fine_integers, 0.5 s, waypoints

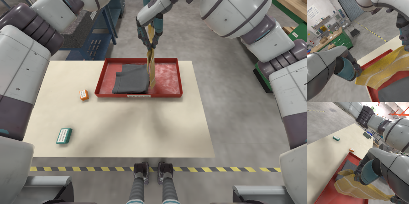R 625 15 342, 1 0 -100, 0 100 0, 0, tips 20 44 154, 30 62 155, 5 63 155. L 828 0 337, 0 1 -100, 1 100 1, 0, tips 19 -54 152, 31 -61 154, 5 -56 152. Base. Head 0 62. Camera 176 0 632, 47 0 -88, 0 -100 0
62464,1517,34225,-61,31353,-19,0,1956,4388,15364,3046,6156,15462,542,6258,15460,82768,38,33716,-197,-31365,-82,0,1914,-5388,15179,3054,-6052,15430,470,-5597,15171,0,0,0,7,10835

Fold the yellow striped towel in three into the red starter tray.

62698,-330,30072,-62,31342,-29,0,2593,8401,13541,2776,3552,14185,685,4957,14738,82994,-1690,29597,-198,-31464,-126,44,2627,-8590,13521,2778,-3502,14163,683,-4993,14776,-15,23,0,-14,10821
